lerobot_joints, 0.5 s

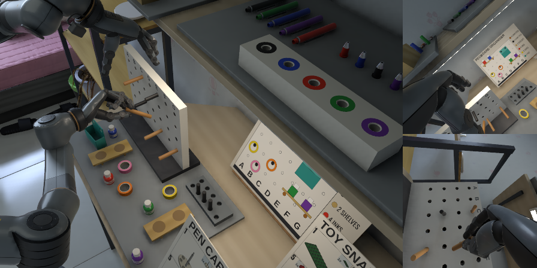R joints 70 40 -89 107 -19 -67 59, 619 59 211, 85 -21 -47, 45 76 47, 1, tips 17 37 124, 24 54 124, 6 57 125, -14 43 56. L joints 97 32 -53 84 63 -99 65, 630 -38 432, 0 0 -100, -100 0 0, 96, tips 17 13 122, 29 -106 123, 6 -107 125, -18 -107 121. Torso joints 730. Camera 476 -727 921, 30 62 -73, 90 -44 0
{"right_j1.pos": 69.9, "right_j2.pos": 39.6, "right_j3.pos": -88.6, "right_j4.pos": 107.3, "right_j5.pos": -19.4, "right_j6.pos": -67.3, "right_j7.pos": 58.7, "right_grip.pos": 1, "right_thumb_x.pos": 17.1, "right_thumb_y.pos": 37.4, "right_thumb_z.pos": 123.7, "right_index_x.pos": 24.1, "right_index_y.pos": 53.6, "right_index_z.pos": 124.1, "right_middle_x.pos": 5.6, "right_middle_y.pos": 56.8, "right_middle_z.pos": 125.0, "right_ring_x.pos": -13.6, "right_ring_y.pos": 43.4, "right_ring_z.pos": 56.0, "left_j1.pos": 97.0, "left_j2.pos": 31.9, "left_j3.pos": -53.4, "left_j4.pos": 83.5, "left_j5.pos": 62.9, "left_j6.pos": -99.2, "left_j7.pos": 65.0, "left_grip.pos": 100, "left_thumb_x.pos": 16.9, "left_thumb_y.pos": 12.6, "left_thumb_z.pos": 122.0, "left_index_x.pos": 29.1, "left_index_y.pos": -106.0, "left_index_z.pos": 123.5, "left_middle_x.pos": 5.6, "left_middle_y.pos": -106.9, "left_middle_z.pos": 124.6, "left_ring_x.pos": -18.0, "left_ring_y.pos": -107.0, "left_ring_z.pos": 121.0, "t1.pos": 730.2}

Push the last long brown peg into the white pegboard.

{"right_j1.pos": 76.1, "right_j2.pos": 28.1, "right_j3.pos": -94.7, "right_j4.pos": 97.8, "right_j5.pos": -29.5, "right_j6.pos": -62.9, "right_j7.pos": 53.9, "right_grip.pos": 0, "right_thumb_x.pos": 17.2, "right_thumb_y.pos": 47.8, "right_thumb_z.pos": 120.5, "right_index_x.pos": 24.1, "right_index_y.pos": 50.5, "right_index_z.pos": 123.1, "right_middle_x.pos": 5.6, "right_middle_y.pos": 48.9, "right_middle_z.pos": 122.0, "right_ring_x.pos": -13.4, "right_ring_y.pos": 43.5, "right_ring_z.pos": 56.0, "left_j1.pos": 97.0, "left_j2.pos": 31.9, "left_j3.pos": -53.4, "left_j4.pos": 83.5, "left_j5.pos": 62.9, "left_j6.pos": -99.2, "left_j7.pos": 65.0, "left_grip.pos": 100, "left_thumb_x.pos": 16.9, "left_thumb_y.pos": 12.6, "left_thumb_z.pos": 122.0, "left_index_x.pos": 29.1, "left_index_y.pos": -106.0, "left_index_z.pos": 123.5, "left_middle_x.pos": 5.6, "left_middle_y.pos": -106.9, "left_middle_z.pos": 124.6, "left_ring_x.pos": -18.0, "left_ring_y.pos": -107.0, "left_ring_z.pos": 121.0, "t1.pos": 730.1}
